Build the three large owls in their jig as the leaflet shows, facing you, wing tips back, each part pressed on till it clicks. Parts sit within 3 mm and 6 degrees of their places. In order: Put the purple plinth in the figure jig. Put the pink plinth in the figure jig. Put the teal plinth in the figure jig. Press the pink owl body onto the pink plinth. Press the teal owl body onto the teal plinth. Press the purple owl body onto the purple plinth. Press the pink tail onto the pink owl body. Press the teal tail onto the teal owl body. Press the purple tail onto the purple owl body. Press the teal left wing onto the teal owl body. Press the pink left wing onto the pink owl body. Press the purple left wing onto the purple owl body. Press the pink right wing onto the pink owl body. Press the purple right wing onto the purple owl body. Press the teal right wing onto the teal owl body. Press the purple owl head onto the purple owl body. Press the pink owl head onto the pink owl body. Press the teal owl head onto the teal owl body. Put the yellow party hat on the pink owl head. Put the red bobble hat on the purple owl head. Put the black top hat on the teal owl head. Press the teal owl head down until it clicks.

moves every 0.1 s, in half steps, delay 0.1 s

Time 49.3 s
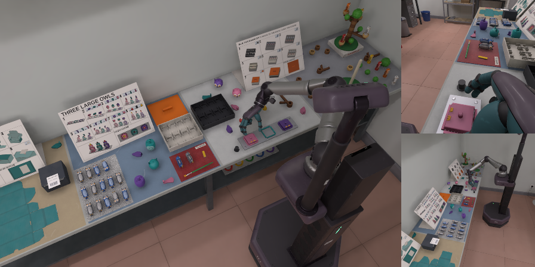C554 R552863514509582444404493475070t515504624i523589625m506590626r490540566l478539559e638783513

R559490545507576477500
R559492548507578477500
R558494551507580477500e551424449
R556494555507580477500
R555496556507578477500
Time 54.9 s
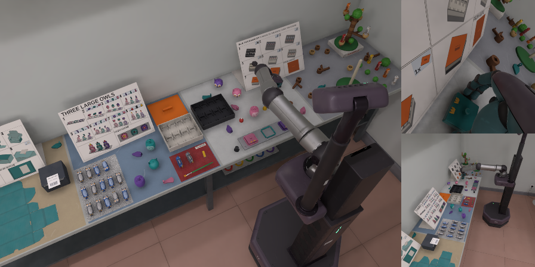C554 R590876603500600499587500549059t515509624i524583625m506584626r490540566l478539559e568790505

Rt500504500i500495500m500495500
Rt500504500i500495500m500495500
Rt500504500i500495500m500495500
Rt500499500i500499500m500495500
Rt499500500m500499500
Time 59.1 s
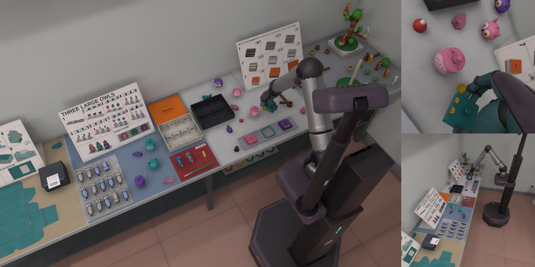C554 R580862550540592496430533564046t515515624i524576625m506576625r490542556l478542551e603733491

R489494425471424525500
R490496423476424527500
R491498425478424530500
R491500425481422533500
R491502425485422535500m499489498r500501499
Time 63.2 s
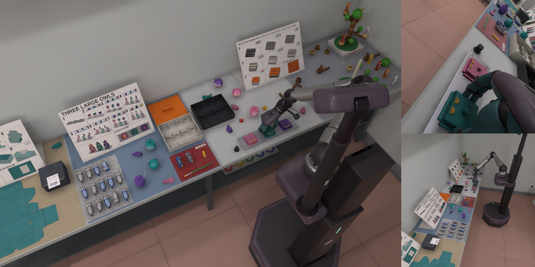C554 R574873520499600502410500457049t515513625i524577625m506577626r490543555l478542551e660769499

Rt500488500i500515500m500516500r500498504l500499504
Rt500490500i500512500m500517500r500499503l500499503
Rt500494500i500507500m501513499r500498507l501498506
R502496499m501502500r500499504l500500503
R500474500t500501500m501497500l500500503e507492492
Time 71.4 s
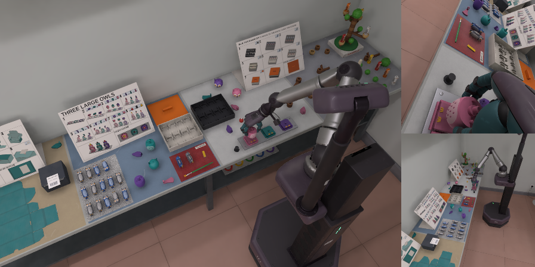C554 R549859508501600502402501479044t515515624i524574625m506575625r490543556l478542550e640749500

R502502499
R500506500
R500510500
R500512500
R500514497
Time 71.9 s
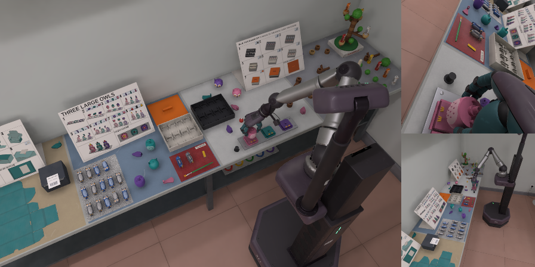C554 R549860509501600502402501480044t514515624i524574625m506575625r490543556l478542550e639750500

R500516497
R500516497
R502518499
R502516499
R502514499
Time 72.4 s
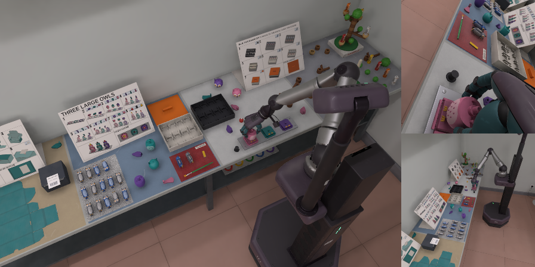C554 R549863509501600502402501480044t514515624i524574625m506575625r490543556l478542550e639752502

R500510497501500502500t503529493
R502508499
R502508499
hold
hold
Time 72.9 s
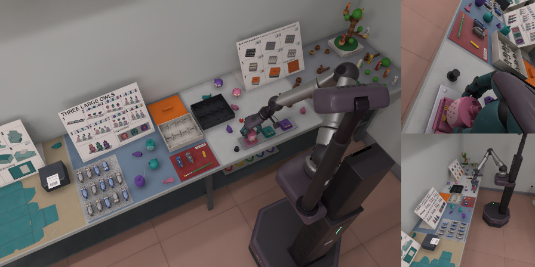C554 R549865509500600503402501479044t515515624i524573625m506575625r490543556l478542550e638753502

R502502499t501515498i499493499m500492498
R502500499t500501500i500500501m500500501
R502498499t500498500i500502500m500502500
Rt500496500i500504500m500504500
Rt500491499i500511499m500510499r500499502l500499501
Rt500487500i499517500m500515500r500496504l501498505
Rt500492500i500512500m500511500r500499505l500499504
R500494497t500497500r500499503l501498504
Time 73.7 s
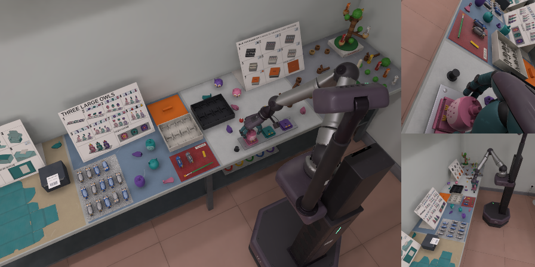C554 R549865509500600503402501480065t515505624i524585625m506586625r490542558l478541552e639753502

R500472497t500501500r500501504l500499504
R502442499l501499504
R502408499r500501503l500500503
R502388499r500500502
R502394499l500500501e524448450
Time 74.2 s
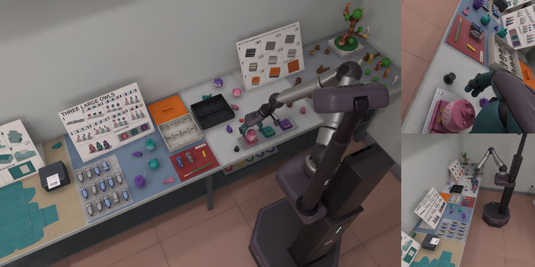C554 R549857509500600503402501479073t515502624i524591625m506591625r490542564l479539558e640748499

R500416497r500499501e520462461
R500450497r500499501
hold
R502490499
R502496499
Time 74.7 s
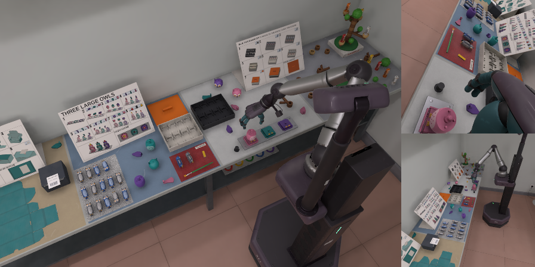C554 R549842508500600503402501480073t515502624i524591625m506591625r490540566l478539559e644741491

hold
hold
B500503500
B500510500
B500521500
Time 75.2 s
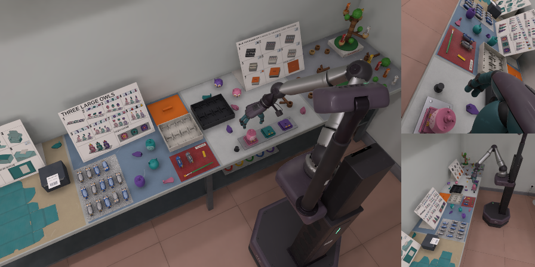C554 R548841508500600503402500480073t515502624i524591625m506591625r490540566l478539559e643740491

B500532500
B500542501
B500551501
B500559501
B500564500
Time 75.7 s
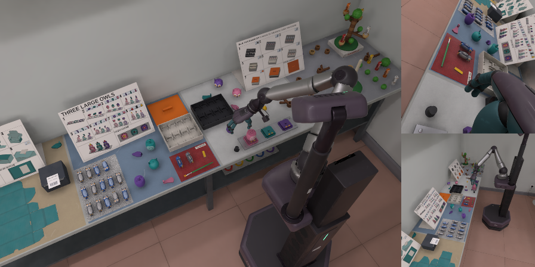C554 R530841500500600503402501479073t515502624i524591625m506591625r490540566l478539559e628740484

B500568501
B500569501
B500570501
B500568501
B500565501
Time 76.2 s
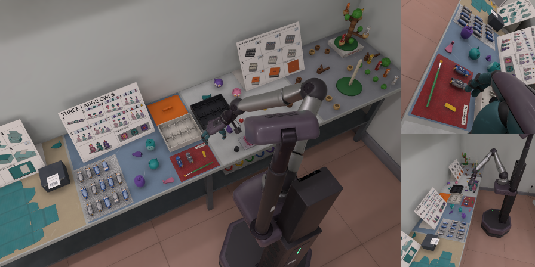C554 R494841483500600503402501479073t515502624i524591625m506591625r490540566l478539559e589740466

B500559501
B500552500
B500543500
B500534500
B499523501
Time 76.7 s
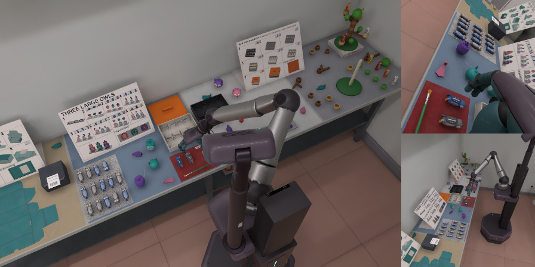C554 R471842472500600503402501479073t515502624i524591625m506591625r490540566l478539559e569740456

B499512500
hold
hold
hold
hold
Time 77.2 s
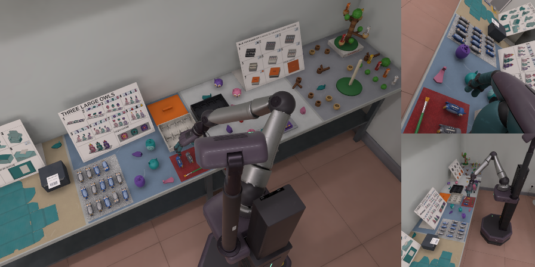C554 R468841470500600503402501479073t515502624i524591625m506591625r490540566l478539559e563741454

R497498500
R480498511500508500500
R457500524500516500500
R426500541500526500500
R401500556498534501500
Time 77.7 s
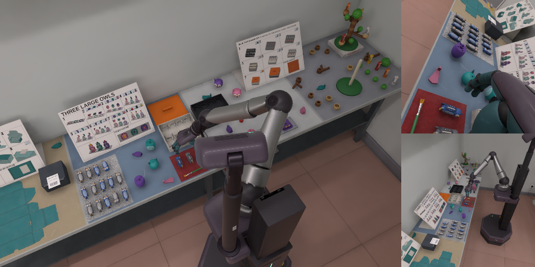C554 R462842473500600502401501486073t515502624i524591625m506591625r490540566l478539559e557740455

R381498566498540501500
R371498572498544501500
R365500577500546500500
R363504578500548500500
R365518577501548502500
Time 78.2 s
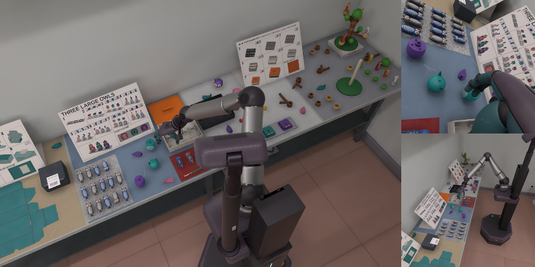C554 R437842488501600500401501516073t515502624i524591625m506591625r490540566l478539559e529738459

R369532573501546502500
R387556564501540502500
R409576552501532502500
R441582534501522502500
R468576521
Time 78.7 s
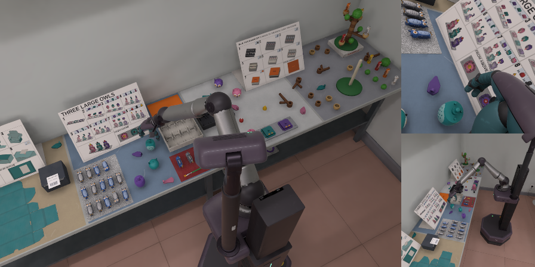C554 R415852500501600499408501539073t515502624i524591625m506591625r490540566l478539559e505744458

R489550509
R500528503
hold
hold
hold
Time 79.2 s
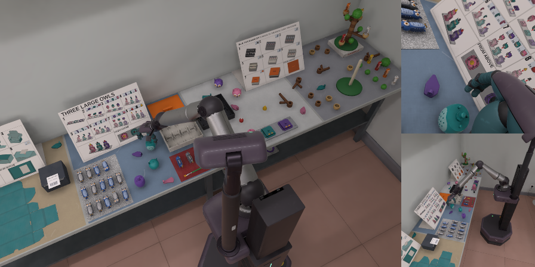C554 R412860502500600500410500543073t515502624i524591625m506591625r490540566l478539559e497751460

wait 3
R504498499
hold
hold
R503496500
hold
hold
R504514499500504500500
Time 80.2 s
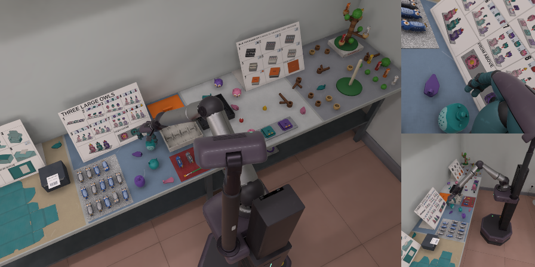C554 R413860502500600500410500543073t515502624i524591625m506591625r490540566l478539559e498751460

R507528499501508502500
R506536498
R504530499
R504524499
R503522498
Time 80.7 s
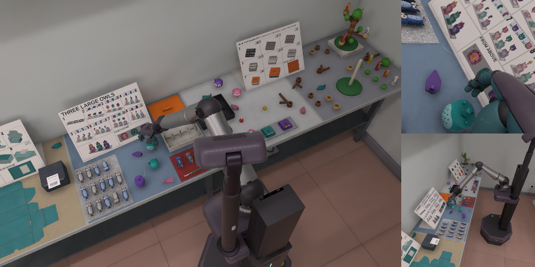C554 R413866502499600500411499546073t515502624i524591625m506591625r490540566l478539559e495753460

R502522499
R502520499
R502514499
hold
hold
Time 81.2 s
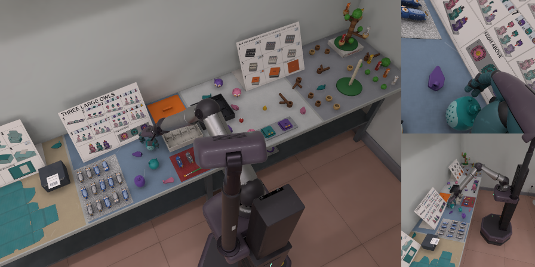C554 R413870502500600500411500546073t515502624i524591625m506591625r490540566l478539559e494756461

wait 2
R503498500t500506500i499495500m500495500
hold
Ri500495500m500495500
Rt500505500i500495500m500495500
Rt500505500i500495500m500495500
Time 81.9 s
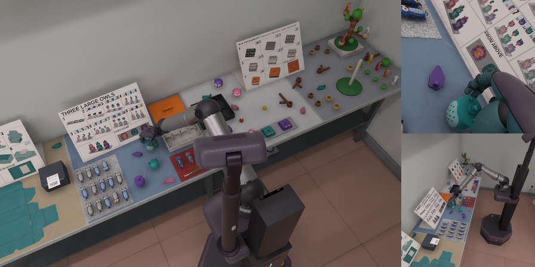C554 R413870502500600500411500546063t515508624i524586625m506586625r490540566l478539559e494756461

Rt500505500i500495500m500495500
Rt500504500i500495500m500495500
Rt500504500i500495500m500495500
Rt500504500i500495500m500495500
Rt500499500i500495500m500495500
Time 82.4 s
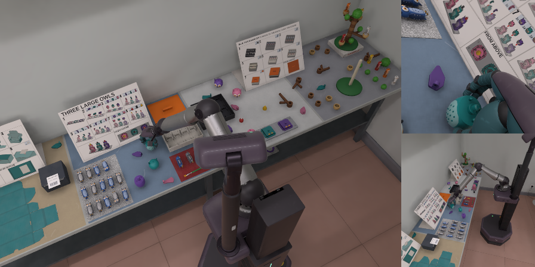C554 R413870502500600500411499546049t515514624i524578625m506578626r490540566l478539559e494756461

R502496499t500504500i500498500m500498499
R502494499t501517498i499494499m500494498r500500498l500500498
R502486499t502529494i499490498m500490497r500500497l501500497
R502478499t503530493i499487497m499487496
R502466499t502530493i499484497m499485496r500500497l501501497
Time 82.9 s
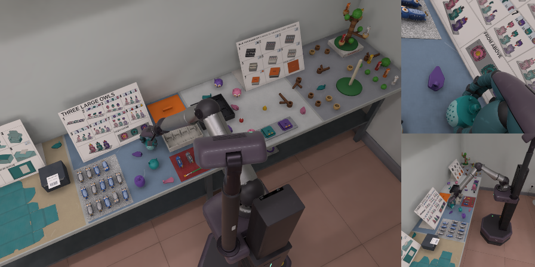C554 R413868502500600500411499546045t515517624i524576625m506577625r490540563l479539557e494755460

R502454499t502529493m499484496r500500497
R502448499l500500498
R503450498m500485496r500500497l500500498
R504462499
R503476500r500501497l500501498
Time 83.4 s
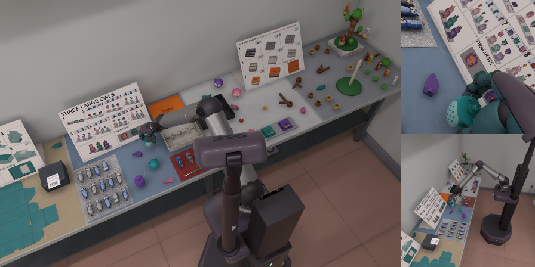C554 R413860502499600500411499546044t515516624i524575625m506576625r490540559l479540554e496750458

R503488500
hold
Rr499501499l500501499
hold
R504494499
R513478500r500501499l500501499
R527456502500498500500
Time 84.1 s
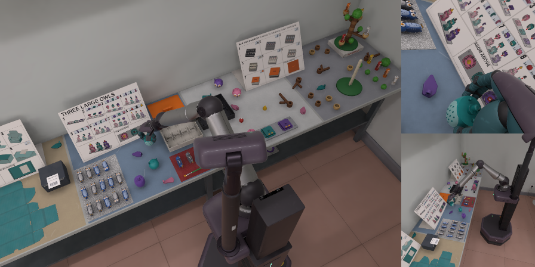C554 R413858502500600500411500546044t515516624i524575625m506576625r490542557l478541552e497748458

R559440507500496500500
R591434509500494500500
R624442514500492500500
R642452515500490500500
R652464515500490500500
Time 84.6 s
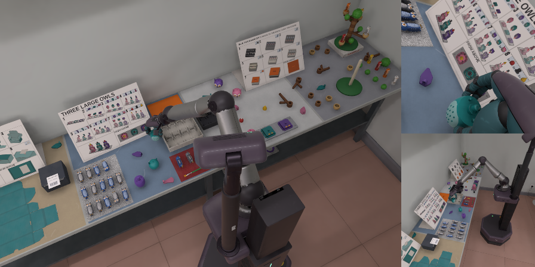C554 R426848503500600501410499543044t515516624i524575625m506576625r490543556l478542551e510741458

R655470515500488500500
R658478515500488500500
R659482517500488500500
R660488515498488501500
R660490515498488501500
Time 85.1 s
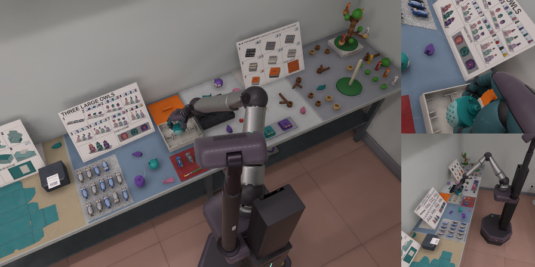C554 R457843507500600501407499536044t515516624i524575625m506576625r490543556l478542551e542738458

R659492517498490501500
R658494515500490500500
R658496515500490500500
R658498515500488500500
R659500517500488500500
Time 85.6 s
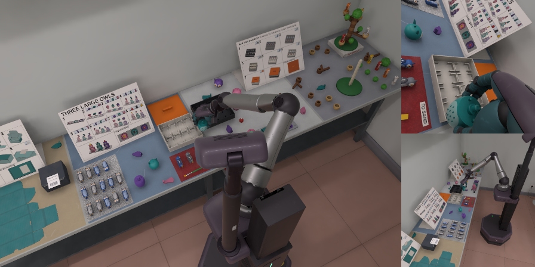C554 R489841510499600501404499529044t515516624i524575625m506576625r490543556l478542551e570743452

R659502517499488498500t504530492i498485497r500501500
R658504515499488498500
R658504515500490500500
R658506515500490500500
R658510515500490500500e561550464
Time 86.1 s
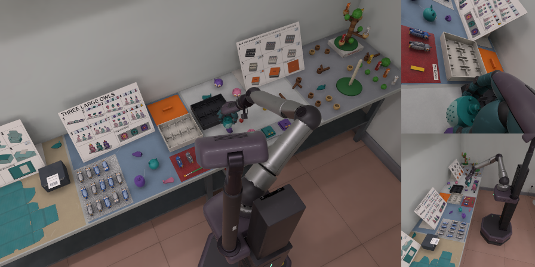C554 R521842514499600501402499521044t516516624i524575625m506576625r490543556l478542551e589751443

R656514514500488500500
R655518515500488500500
R655526515500490500500
R649534514499490498500t501529493
R632546512499490498500
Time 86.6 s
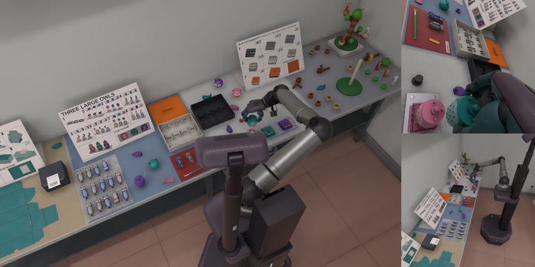C554 R553845518498600501401498514044t516516624i524575625m506576625r490543556l478542551e599762437

R609556508
R572560504500494500500
R540554502
R514536499
hold
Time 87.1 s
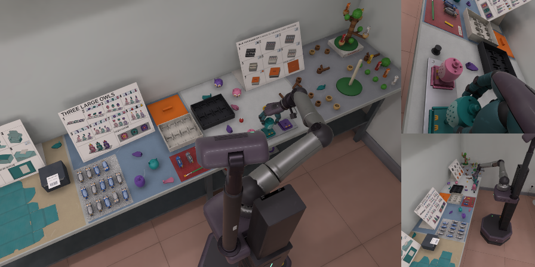C554 R574856520498600500400498509044t515516624i524575625m506576625r490543556l478542551e603773439

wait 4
R499498498
R498498497
hold
hold
R498498497
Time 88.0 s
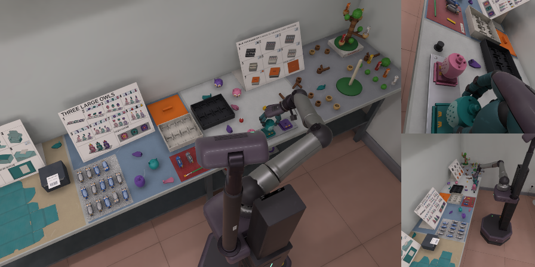C554 R574858520498600501400498508044t515516624i524575625m506576625r490543556l478542551e603775440

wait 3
R499500498
R500504497502502499500
R500508497
R500510497
R499512498
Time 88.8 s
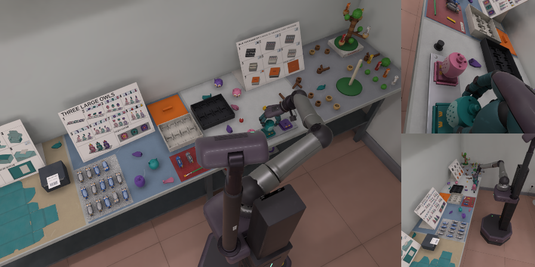C554 R574859520499600501400499509044t515516624i524575625m506576625r490543556l478542551e603775439

R499516498
R499516498
R499516498
R499516498
R499514498
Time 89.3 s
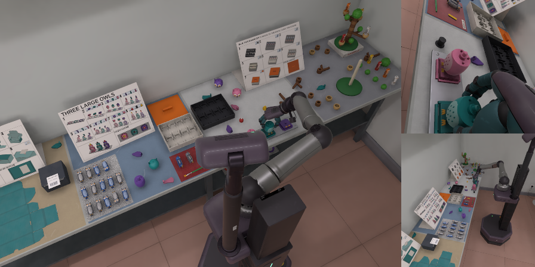C554 R574863520499600501400499509044t515516624i524575625m506576625r490543556l478542551e603776440

R499512498
R500508497
hold
R499506498
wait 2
R499502498t500515498i498492499m500493499
R499498498t500501500i500500501m500499500
Rt500498500i500502500m500502500
Rt500496500i500504500m500504500
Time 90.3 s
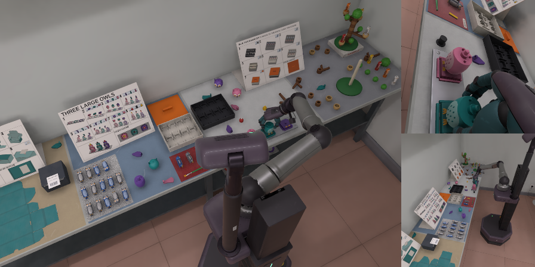C554 R574864520499600501400499509048t515514625i524577626m506577626r490543556l478542551e603777440

Rt500491499i500510499m500510499r500499502l500499501
Rt500485499i500515499m500514499r500500504l501498505
Rt500490500i500510500m500510500r500499504l500499503
R500492497t500496500r500497504l501498505
R500472497t500501500r500497504l500500503e502490493
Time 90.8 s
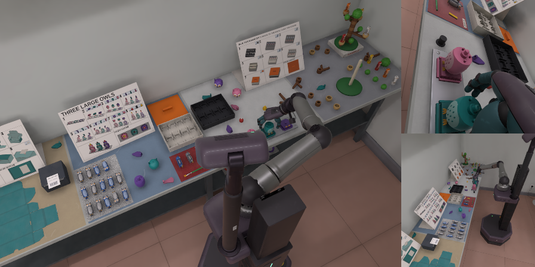C554 R574864520499600501400499509075t515501624i524591625m506591625r490542560l478540555e603777440

R496446495t500502500r500499504l500500503e501474492
R473422486500492500500r500501503l500500502e497456487
R444412475500484500500r500500502e492442486
R409420460500474500500r500500502e486438488
R384436447499466498500l501500501e482444497
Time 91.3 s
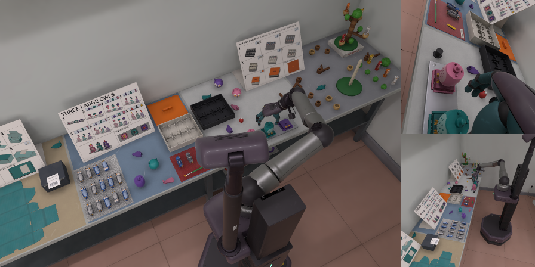C554 R567850517499600501400499502073t515503624i524591626m506591626r490540565l478540558e602769438

R366454441499460498500
R358466437500458500500
R354474435500458500500l500499501
R352480433498458501500
R354484435500458500500
